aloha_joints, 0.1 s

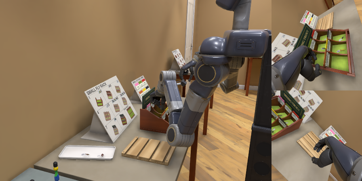R joints 77 54 -33 83 66 -103 -45, 416 -498 216, 0 1 -100, 91 42 0, 24, tips 15 27 124, 24 66 125, 7 66 125, -10 40 66, -21 39 59. L joints -6 24 -36 109 12 -90 3, 407 -55 134, 3 2 -100, -71 70 -1, 7, tips 18 -32 106, 18 -63 108, 6 -44 74, -10 -40 66, -21 -39 60. Torso joints 652. Base. Camera -115 1057 576, 50 -82 -26, -85 -52 0
[-0.105, 0.415, -0.621, 1.908, 0.216, -1.572, 0.052, 0.07, 0.018, -0.032, 0.106, 0.018, -0.063, 0.108, 0.006, -0.044, 0.074, -0.010, -0.040, 0.066, -0.021, -0.039, 0.060, 1.349, 0.934, -0.583, 1.455, 1.150, -1.803, -0.783, 0.25, 0.015, 0.027, 0.124, 0.024, 0.066, 0.125, 0.007, 0.066, 0.125, -0.010, 0.040, 0.066, -0.021, 0.039, 0.059, 0.652, 0.000, 0.000, 0.000]

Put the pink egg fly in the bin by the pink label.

[-0.094, 0.329, -0.632, 1.992, 0.066, -1.603, 0.153, 0.06, 0.018, -0.031, 0.107, 0.018, -0.063, 0.108, 0.006, -0.044, 0.074, -0.010, -0.041, 0.066, -0.021, -0.039, 0.059, 1.349, 0.934, -0.583, 1.455, 1.149, -1.802, -0.783, 0.25, 0.015, 0.027, 0.124, 0.024, 0.066, 0.125, 0.007, 0.066, 0.125, -0.010, 0.040, 0.066, -0.021, 0.039, 0.059, 0.652, 0.000, 0.000, 0.000]
